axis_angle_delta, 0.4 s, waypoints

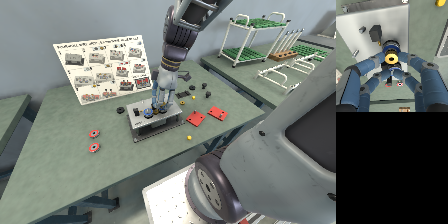R 630 54 131, 3 28 -96, -99 10 0, 20, tips 18 -18 147, 18 18 147, -18 9 144, -18 -9 144. Base. Head -24 48. Camera 316 158 443, 61 -27 -74, -41 -91 0

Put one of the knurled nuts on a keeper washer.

rotation: 0.22 -0.67 0.70 0.2; gripper: 2.6; thumb: 0.0 -0.4 0.0; index: 0.0 0.3 0.0; middle: 0.0 0.3 0.0; ring: 0.0 -0.3 0.0
base: 0.0 0.0 0.0
head: -0.1 0.0
